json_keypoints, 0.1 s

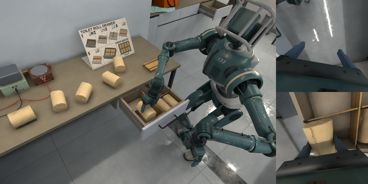R 526 110 805, 21 12 -97, -84 -48 -24, 68. L 370 459 874, 0 0 -100, 0 100 0, 110. Base. Camera 742 817 1727, -14 -68 -72, -99 13 7
{"right": {"points": [501.0, 95.9, 921.6, 562.9, 131.3, 815.6, 489.0, 88.7, 794.6]}, "left": {"points": [369.7, 459.4, 994.3, 369.6, 524.4, 874.3, 369.7, 394.4, 874.3]}, "base": [0.0, 0.0, 0.000]}

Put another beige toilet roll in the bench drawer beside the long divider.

{"right": {"points": [501.6, 96.6, 902.0, 563.0, 131.9, 795.9, 490.2, 89.9, 775.1]}, "left": {"points": [369.7, 459.3, 994.4, 369.6, 524.3, 874.4, 369.7, 394.3, 874.4]}, "base": [-0.1, 0.2, 0.000]}
